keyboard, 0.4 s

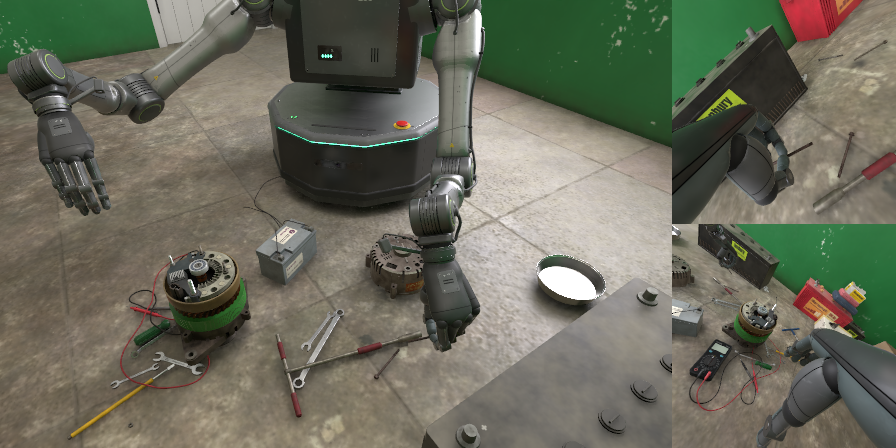R -522 469 737, 1 100 0, 51 0 -86, 114, tips 18 -13 147, 25 124 148, 5 125 149, -15 125 145, -33 123 122. L 174 686 498, -1 100 -1, -23 1 97, 0, tips 21 -48 128, 23 -63 130, 8 -53 77, -12 -50 68, -26 -49 62. Camera 761, -2 62 79, 100 3 0

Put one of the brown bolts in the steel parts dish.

L> d51 r2 w27 q3
